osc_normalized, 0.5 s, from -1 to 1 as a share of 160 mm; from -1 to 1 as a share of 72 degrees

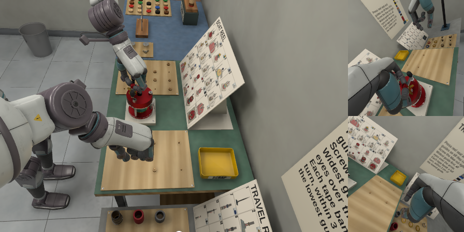R 602 -315 189, 0 0 -100, 100 -1 0, 11, tips 22 36 153, 23 80 155, 9 55 92. L 584 -4 142, 0 2 -100, -76 65 1, 3, tips 24 -40 133, 27 -74 135, 9 -55 79. Base. Camera 643 -603 728, 11 62 -78, 99 -7 8

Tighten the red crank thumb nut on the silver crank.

[0.000, 0.000, 0.000, 0.000, 0.000, 0.000, 0.81, 0.000, 0.000, 0.000, 0.000, 0.000, 0.000, 0.000, 0.000, 0.000, 0.003, -0.005, 0.002, -0.003, -0.005, -0.098, 0.91, -0.015, 0.042, 0.010, -0.007, -0.045, 0.017, 0.000, 0.006, 0.012, 0.000, 0.000, 0.000]
